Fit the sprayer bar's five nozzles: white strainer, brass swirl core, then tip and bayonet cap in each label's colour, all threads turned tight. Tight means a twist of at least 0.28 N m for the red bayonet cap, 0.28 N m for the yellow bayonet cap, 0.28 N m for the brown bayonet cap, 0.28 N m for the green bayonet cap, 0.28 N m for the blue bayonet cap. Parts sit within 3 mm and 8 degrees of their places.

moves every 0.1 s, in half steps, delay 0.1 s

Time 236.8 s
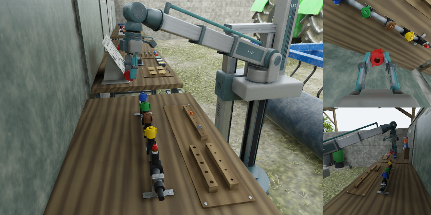C525 R467565468486599494568505427033e495517484

R546464366517418507500
R547476365518418505500
R549492364519420504500
R550506365518424502500
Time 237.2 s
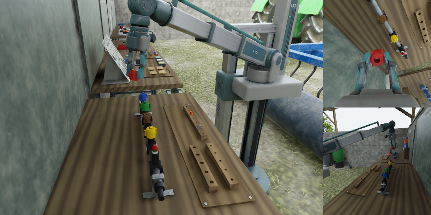C525 R475560446485599497593513466033e501512462

R551524367520426501500
R552540371520430498500
R549558378521434495500
R546576388520440494500
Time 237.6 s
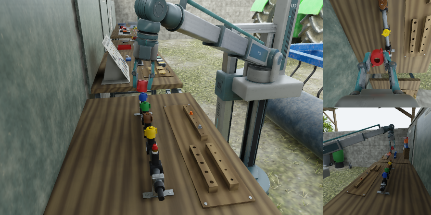C525 R483565424486599503599514508033e508517440

R542596403519448492500
R536610419519458489500
R527620440516472489500
R519622457515484490500
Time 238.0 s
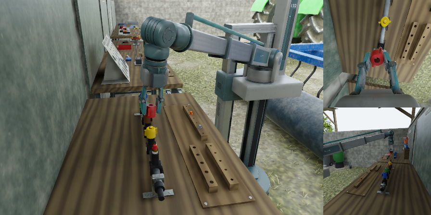C525 R489582409489599511593506535033e511532422

R510608476510494490500
R506586488508498494500
R502552496
R502526499502500499500
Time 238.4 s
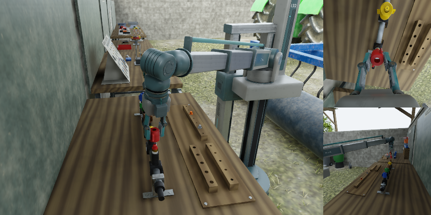C525 R491598406493598516593500538033e510546416

hold
hold
hold
R500518500
R501536502
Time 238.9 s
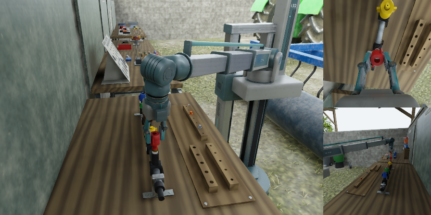C525 R491600406493598516593500538033e510547416

R501548502
R500546500
R500538500
R500528500
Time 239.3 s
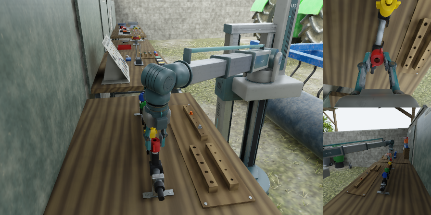C525 R491607406493598516593500538033e510554417

R500516500
hold
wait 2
R500506500
R500512500
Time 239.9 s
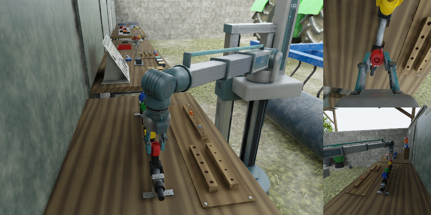C525 R491609406493598516593500538033e510556417

R500512500
R500510500500502500500
R500504500500514500500
R500502500500528500500
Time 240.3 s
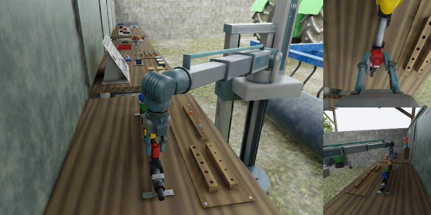C525 R491611406493598516593500537033e510557416

R500502500500544500500
R500502500500554500500
R498502501500562500500
R498502501500564500500
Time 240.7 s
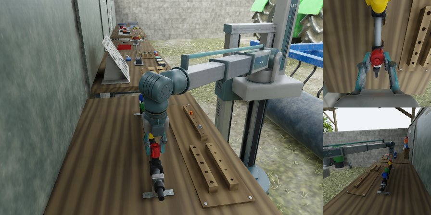C525 R491611406498598517599500514033e507557416

R498502501500566500500
R500502500500566500500
R500502500500566500500
R498502501500566500500
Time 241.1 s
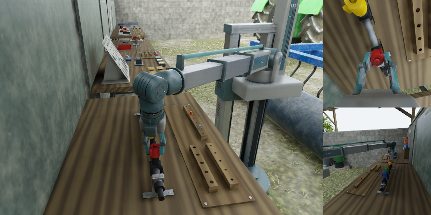C525 R491611406504598517597500476033e504557416

R498502501500566500500
R498502501500566500500
R498502501500566500500
R500502500500566500500
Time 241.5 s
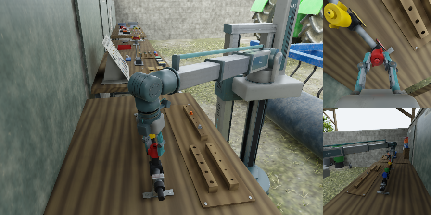C525 R490611407510598514582500442033e501557417

R500502500500562500500
R500502500500558500500
R498502501500550500500
R498502501500542500500
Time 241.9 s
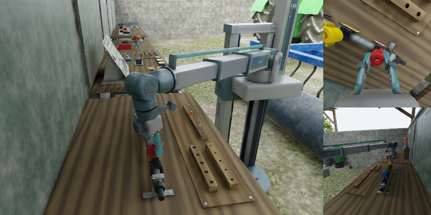C525 R490611407514598510557500418033e499557420

R498502501500534500500
R498502501500528500500
R500502500500522500500
R500502500500516500500
